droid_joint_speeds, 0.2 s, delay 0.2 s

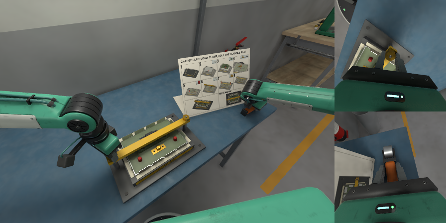R joints 97 70 -116 99 -129 79 108, 591 -589 883, 22 -57 -79, -93 -37 0, 33. L joints 108 41 -106 136 97 -78 -129, 379 137 968, -1 0 -100, 65 76 0, 29. Torso joints 604. Base. Head -10 45. Camera 135 -15 1397, 69 -12 -71, -17 -98 0

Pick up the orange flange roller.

[0.00, 0.00, 0.00, -0.01, 0.00, -0.01, -0.01, 0.70, 0.00, 0.00, 0.00, 0.00, 0.00, 0.00, 0.00, 1.00, 0.000, 0.000, 0.000, 0.00, 0.00, 0.00]
